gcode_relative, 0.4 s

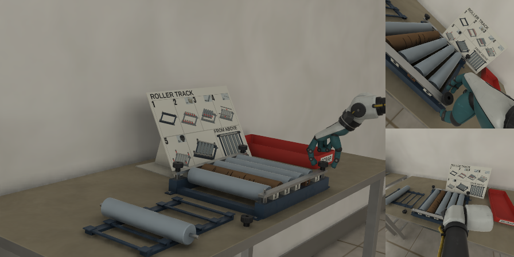R 410 -605 90, 0 0 -100, 99 -11 0, 48, tips 15 15 124, 24 78 126, 6 78 125, -10 40 66, -21 39 59. Base. Camera 101 1214 532, 38 -90 -19, -92 -40 5

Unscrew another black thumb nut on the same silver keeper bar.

G91 G1 X0.0 Y1.1 Z0.2 A0.1 B0.2 C-27.6 S47.8
